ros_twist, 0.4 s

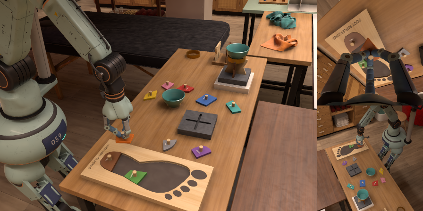R 406 -48 959, 0 0 -100, 91 41 0, 6, tips 0 -9 145, 11 6 145, -10 6 145. Base. Camera 779 -671 1570, -29 76 -58, 95 30 -7

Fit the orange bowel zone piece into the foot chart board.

twist: {linear: {x: 0.022, y: -0.118, z: -0.026}, angular: {x: 0.00, y: 0.01, z: -0.60}}
gripper: {position: 0.000}
thumb: {thumb_x: 0.000, thumb_y: 0.000, thumb_z: 0.000}
index: {index_x: 0.000, index_y: 0.000, index_z: 0.000}
middle: {middle_x: 0.000, middle_y: 0.000, middle_z: 0.000}
cmd_vel: {linear: {x: 0.000, y: 0.000}, angular: {z: 0.000}}
